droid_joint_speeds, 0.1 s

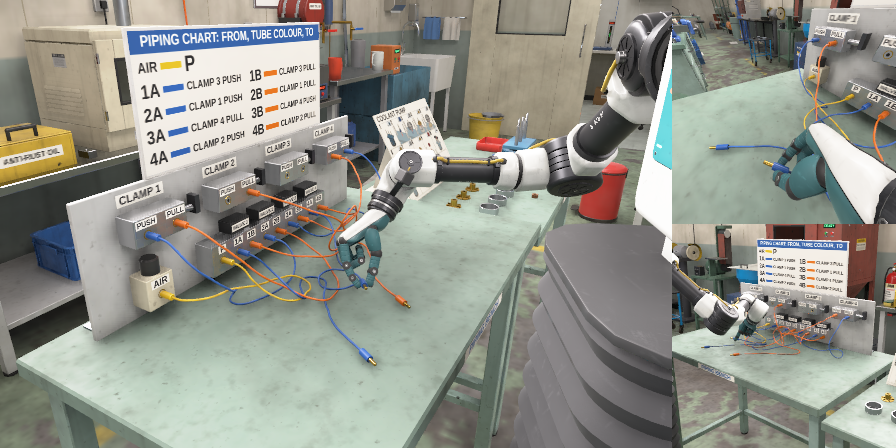R joints -5 49 102 84 -61 -2, 397 -318 61, -19 53 -83, 97 26 -6, 0, tips 16 36 124, 16 58 125, 7 45 63, -10 43 56, -22 42 51. Torso joints 389. Base. Camera 353 537 528, 10 -92 -38, -99 -11 1

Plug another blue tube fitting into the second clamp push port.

[-0.09, -0.08, 0.22, -0.52, 0.26, 0.86, 1.00, 0.000, 0.000, 0.000, 0.000, 0.000, 0.000, 0.000, 0.000, 0.000, 0.000, 0.000, 0.000, 0.000, 0.000, 0.000, 0.000, 0.000, 0.000, 0.00]
